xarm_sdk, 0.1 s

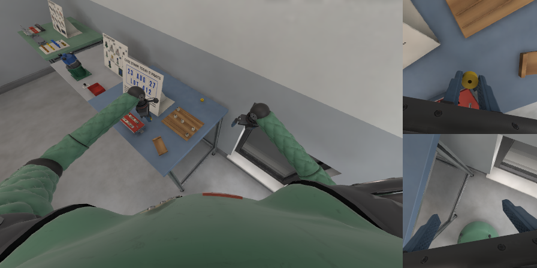R 583 -310 107, 28 8 -96, -18 -97 -14, 110. L 729 284 81, 0 -1 -100, -100 -6 0, 26. Base. Camera 130 -7 798, 52 -5 -85, -10 -99 0
right.set_servo_cartesian([583.1, -309.8, 107.3, -171.9, -14.8, -12.4])
right.set_gripper_position(850)
left.set_servo_cartesian([729.0, 284.5, 81.0, -179.9, -0.4, -86.5])
left.set_gripper_position(204)
base.move(0.0, 0.0, 0.0)

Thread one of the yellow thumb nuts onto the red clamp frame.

right.set_servo_cartesian([583.2, -309.4, 107.2, -172.0, -14.8, -12.4])
left.set_servo_cartesian([707.9, 346.1, 79.9, -179.8, -0.1, -67.1])
left.set_gripper_position(122)
base.move(0.0, 0.1, 0.0)
